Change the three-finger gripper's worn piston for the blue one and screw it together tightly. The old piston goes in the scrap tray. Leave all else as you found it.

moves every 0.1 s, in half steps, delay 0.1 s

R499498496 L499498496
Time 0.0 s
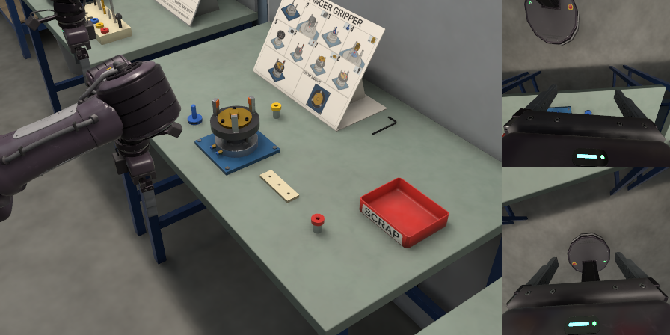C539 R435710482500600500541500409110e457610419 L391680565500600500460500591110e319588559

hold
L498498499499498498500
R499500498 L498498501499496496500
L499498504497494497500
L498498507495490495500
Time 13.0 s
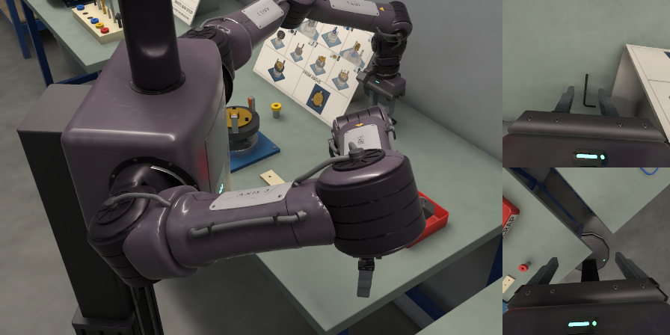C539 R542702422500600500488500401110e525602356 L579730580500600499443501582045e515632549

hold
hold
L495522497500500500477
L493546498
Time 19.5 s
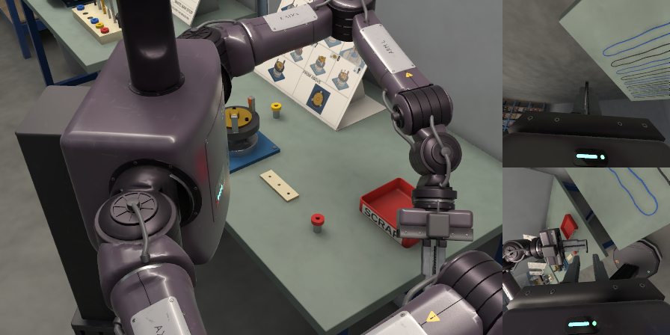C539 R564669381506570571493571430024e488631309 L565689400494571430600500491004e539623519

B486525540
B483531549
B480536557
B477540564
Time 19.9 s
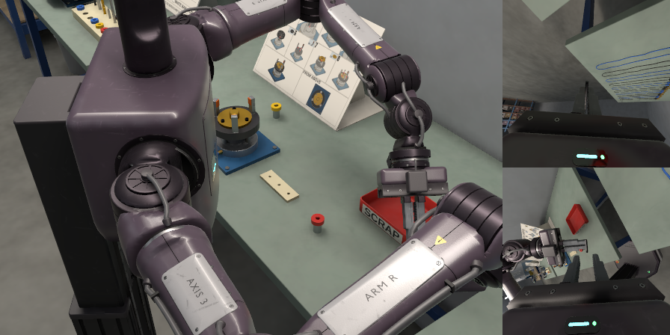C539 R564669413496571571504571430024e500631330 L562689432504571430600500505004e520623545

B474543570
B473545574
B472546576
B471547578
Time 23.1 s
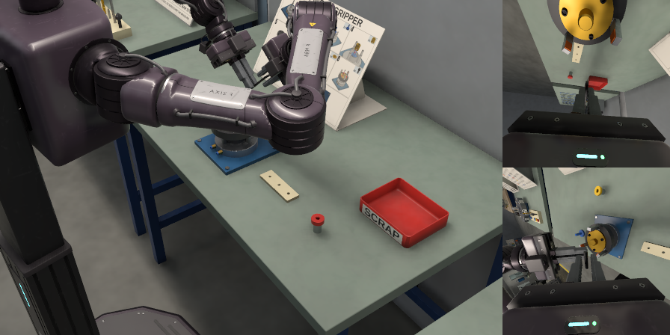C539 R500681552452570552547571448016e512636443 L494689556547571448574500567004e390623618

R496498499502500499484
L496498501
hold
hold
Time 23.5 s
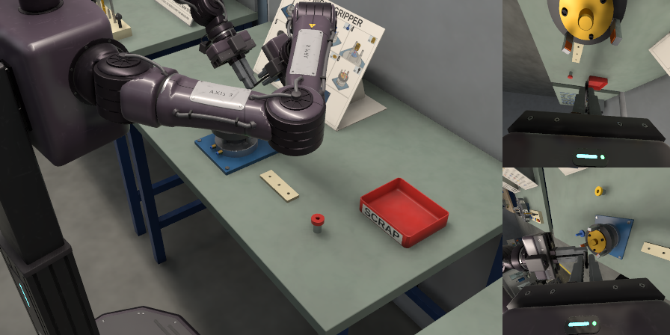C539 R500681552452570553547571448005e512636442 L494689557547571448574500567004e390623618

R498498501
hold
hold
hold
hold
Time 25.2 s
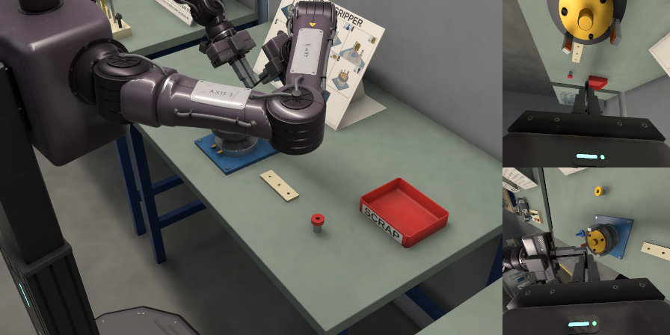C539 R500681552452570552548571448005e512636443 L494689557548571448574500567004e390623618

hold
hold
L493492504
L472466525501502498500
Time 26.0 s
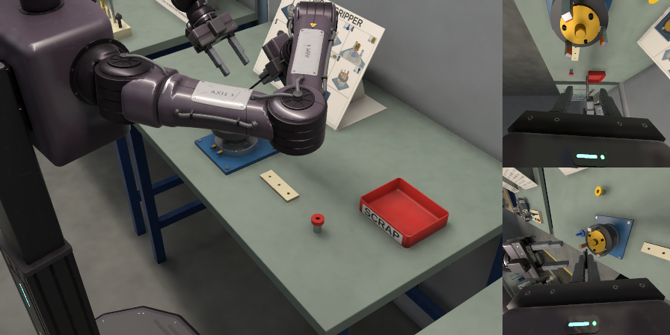C539 R500681553452571552549570449005e512636444 L480681568558563448578477559065e366624623

R450508558485458442500e522454627 L418532540533526418500e355552487
R440510573481444433500e509410664 L433556534535522419500e389556482
R444508572476438436500e479376674 L448572527536516423500e438554480
R451508562473440443500e449384673 L464582519536510429500
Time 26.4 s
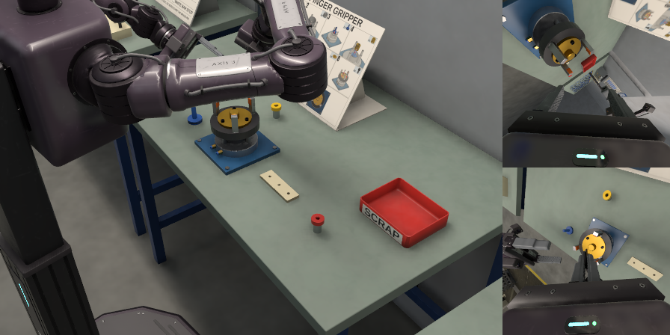C539 R487683569478595522593527474005e513618475 L464694576581530450549419530085e341635619

R455506554472444452500e420400664 L474584512536506436500
R461520545475452463500e411428640 L477588509538502437500
R471544531480464474500e418460607 L476594509541498434500
R484544515490480486500e448486565 L478572504531496449500
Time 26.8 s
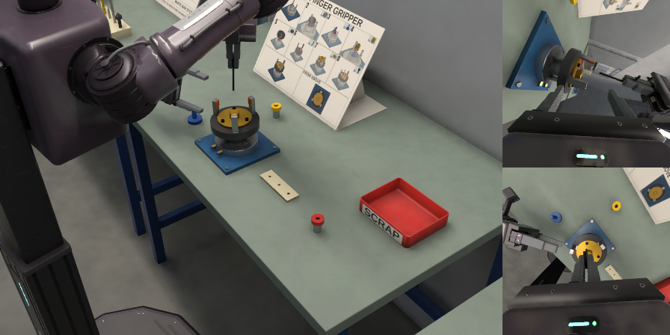C539 R480688578498600501600502502005e496602505 L460712579588506453510401506085e347649619

R495520504496492495500 L491532496514498477500
hold
hold
L499498498
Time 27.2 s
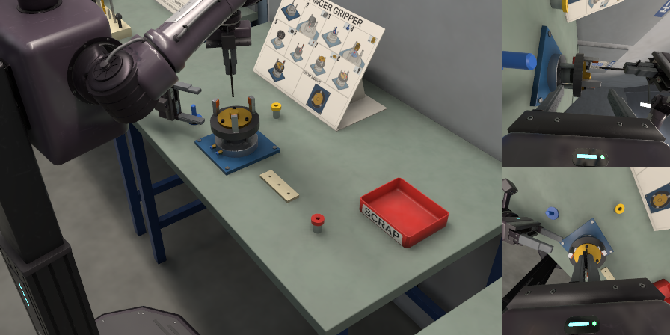C539 R480691578500600500600500505005e493601508 L459716579589500454500400500085e350654618

hold
R498500499
L500498500
hold
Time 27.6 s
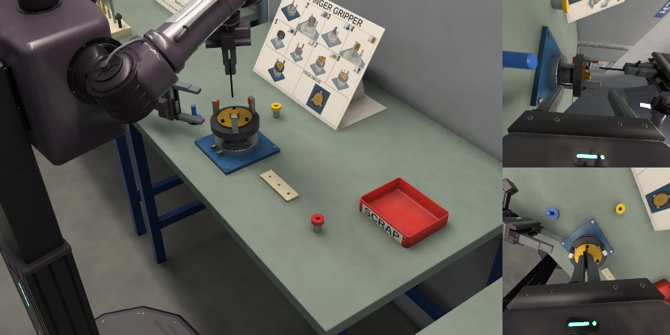C539 R479691579500600499600500505005e493601508 L458716579589500454500400500085e349654618

hold
hold
hold
R500518494500490500500
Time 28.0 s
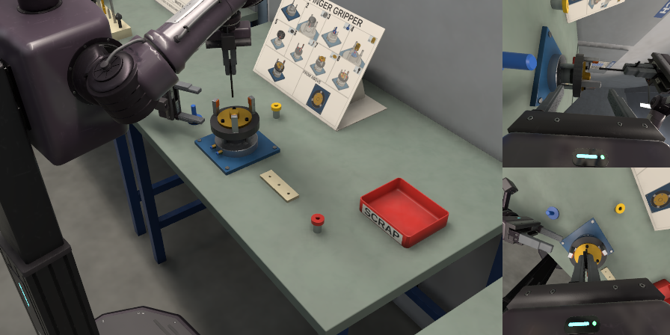C539 R480691579500600499600500505005e493601508 L458716579589500454500400500085e349654618

R502536491502482499500
R502536491502486499500
R500524494
R499518496 L499498496
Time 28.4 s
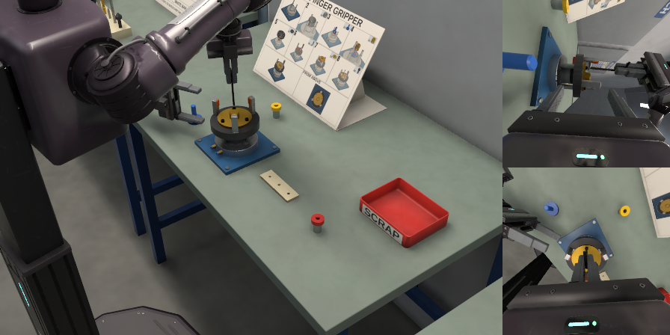C539 R480698578500600500599500515005e495604508 L458716579589500454500400500085e349654618

R499514496
R499508498
hold
hold
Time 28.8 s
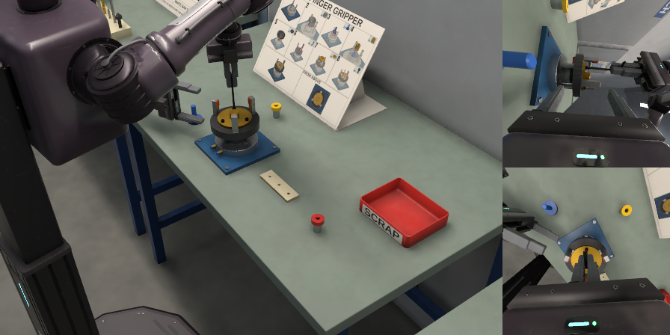C539 R480700578501600500599499515005e495605509 L458716579589500454500400500085e349654618

R497502497501452502500e492488502
R495500495501404502500
R494500493502388499500
R496500493502386499500e480470502
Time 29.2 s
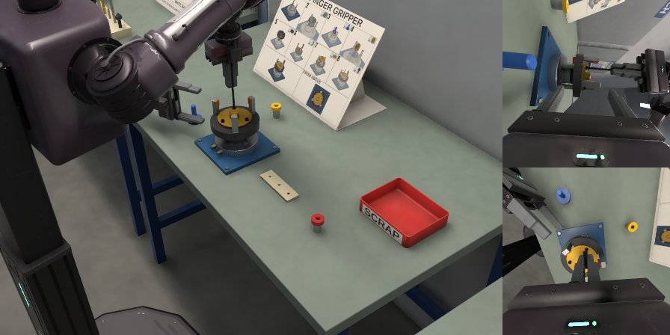C539 R479700577500600500576500565005e493601508 L458716579589500454500400500085e349654618

R498500492500386500500e474468505
R498500492500386500500e476472505
R500500492502388499500e476472503
R500500492502388499500e478476502
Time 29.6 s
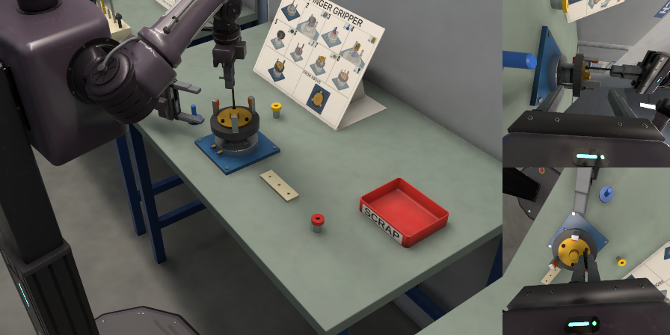C539 R479700576499600500499500600005e488594508 L458716579589500454500400500085e349654618

R502500491501386498500e488486501
R504500493501386498500e498498501
R507500494500388500500e504506501
R507500496500388500500e502504501
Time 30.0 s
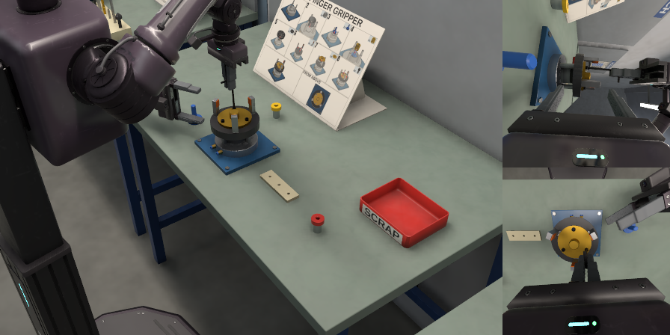C539 R479700575500600499424500564005e487592508 L458716579589500454500400500085e349654618

R507500496502386499500e502502501
R506500498502386499500e504504499
R506500500502388499500e504508501
R506500500502388499500e502506501
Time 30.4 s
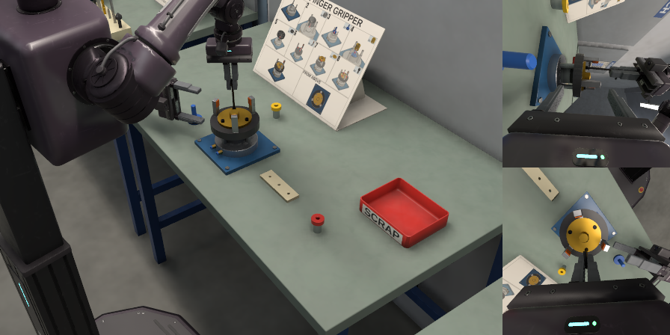C539 R480700574500600499401500484005e487592508 L458716579589500454500400500085e349654618

R505500503502388501500e503506503
R503500503502386501500e499504504
R503500503502386501500e500506506
R501500504502386499500e502508506
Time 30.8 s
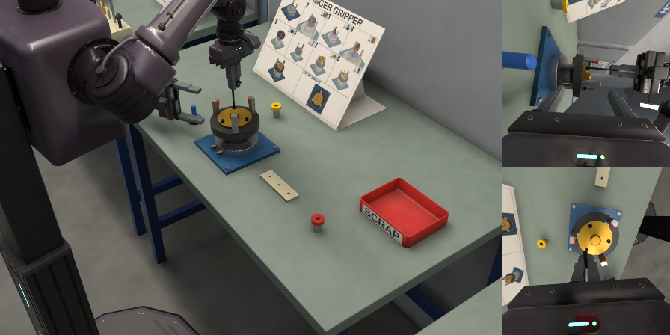C539 R482700575500600500448500415005e487592508 L458716579589500454500400500085e349654618

R499500504502388499500
R499498504501396502500
R498492501501434502500
R498486499502486499500
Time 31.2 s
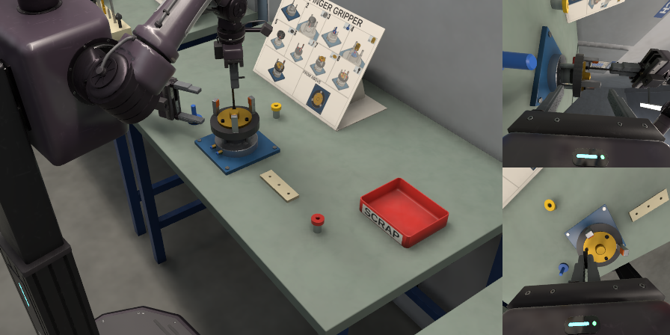C539 R482699576500600500516500401005e484590509 L458716579589500454500400500085e349654618

R498488494502546499500
R500494492500592500500
R501498489500612500500
R500500492500616500500
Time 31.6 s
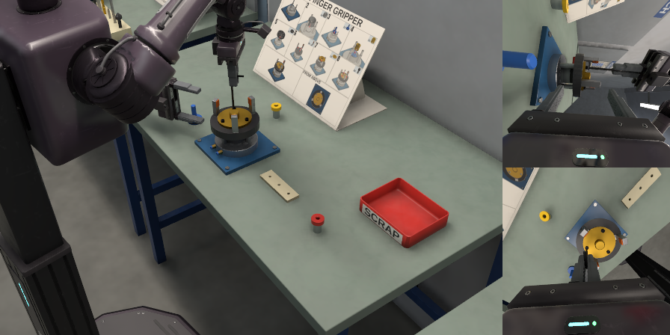C539 R482698576500600500460500408005e488593507 L458716579589500454500400500085e349654618

R496500493500616500500
R494498493500616500500
R494498493500616500500
R494500493500616500500
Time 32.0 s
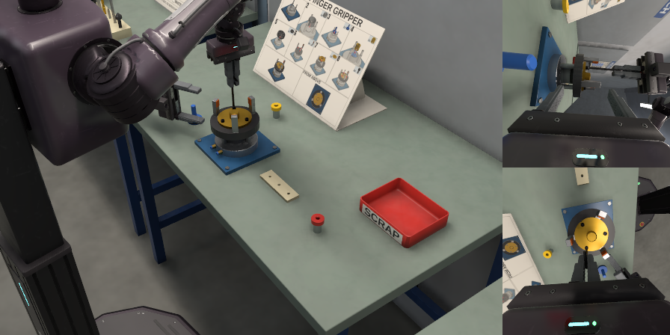C539 R481698575500600500404500473005e494600506 L458716579589500454500400500085e349654618

R495500495500616500500e511524503
R495498497500616500500
R494498500500616500500
R494500500500616500500e500512508
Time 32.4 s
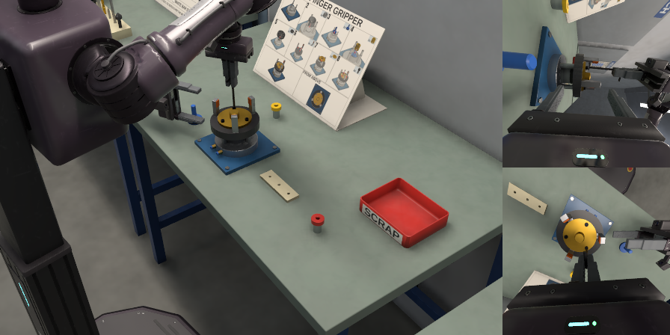C539 R479698575500600500418500557005e497606506 L458716579589500454500400500085e349654618

R496500501500616500500e494502508
R496498501500616500500e494500508
R496498501500616500500e494500508
R499498502500618500500e495502510
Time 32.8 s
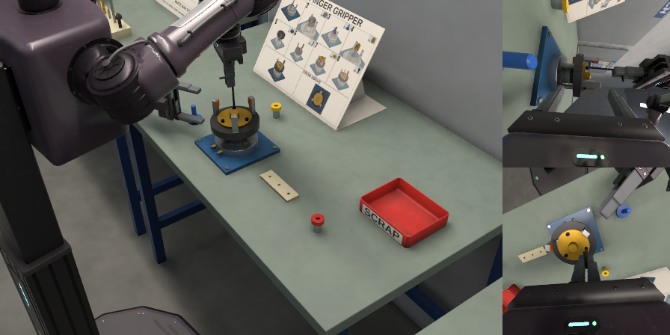C539 R479698576500600500492500600005e496605507 L458716579589500454500400500085e349654618

R501500502500616500500e494502508
R502498501500616500500e494502508
R502498501500616500500e496502507
R502498501500616500500e496502507
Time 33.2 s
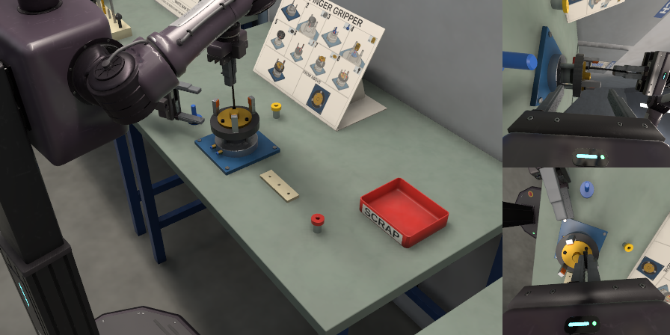C539 R479698577500600500572500569005e496605508 L458716579589500454500400500085e349654618

R504500501500616500500e497504505
R506500498500616500500e497502503
R505498496500616500500e502508501
R505498496500608500500e501504502
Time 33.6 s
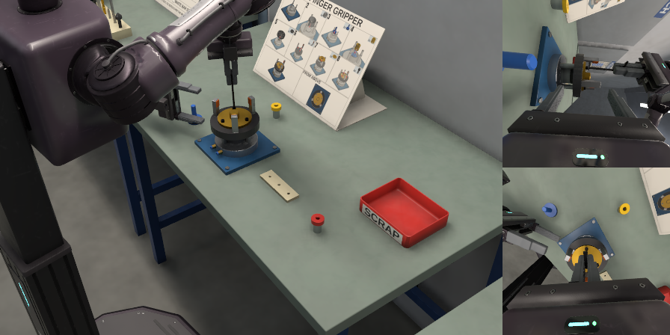C539 R480698578500600500599500488005e496606508 L458716579589500454500400500085e349654618

R503502495500568500500
R501502496
R501506496e497500505
R499508498
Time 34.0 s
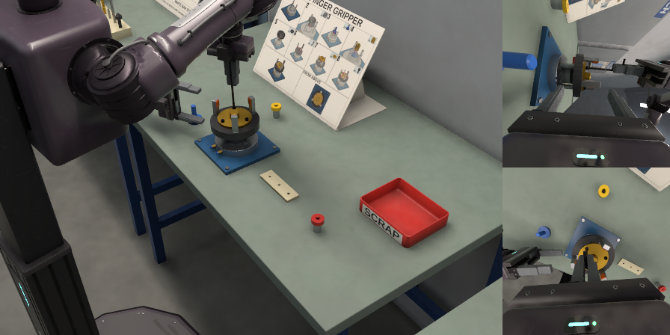C539 R481699578500600500591500459005e496606508 L458716579589500454500400500085e349654618

hold
hold
R499500496
hold
R499500496500492500500
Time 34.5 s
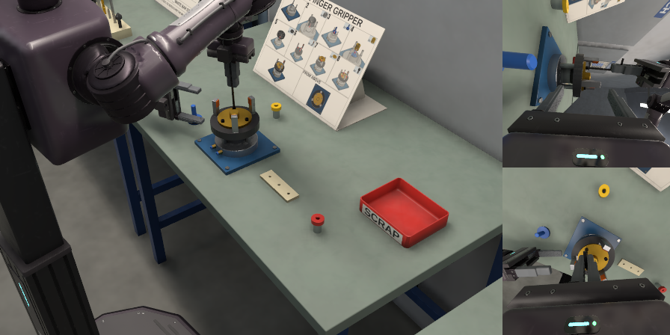C539 R481700578500600500591500459005e496606508 L458716579589500454500400500085e349654618

R497500497500452500500
R495500497500408500500
R493500498500388500500e479472506
R495500495500384500500
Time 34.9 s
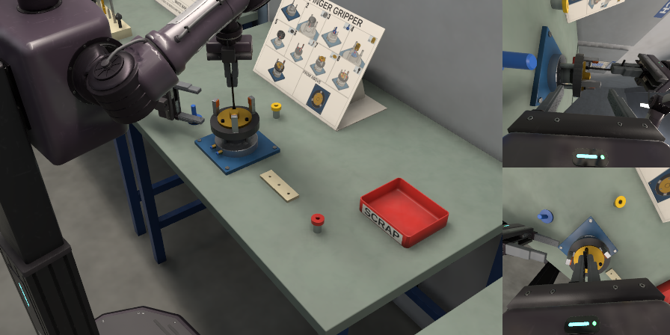C539 R480700578500600500599500516005e493602509 L458716579589500454500400500085e349654618

R494500493502384499500e478470504
R496500493500384500500e478470502
R496500493500384500500e474472505
R498500492500384500500e474472503
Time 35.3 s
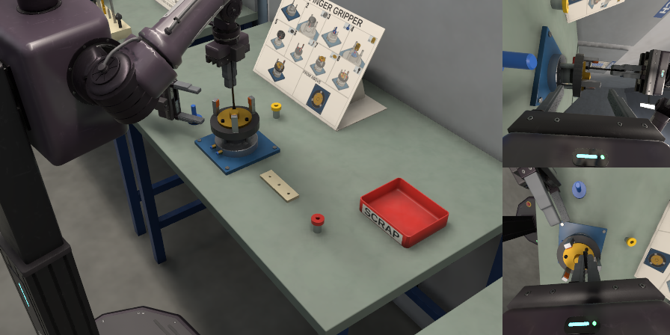C539 R479699577500600500540500592005e488595509 L458716579589500454500400500085e349654618

R500500492500384500500e484482502
R500500492502384499500e490488501
R502500491502384499500e494492500
R504500493502384499500e498500501
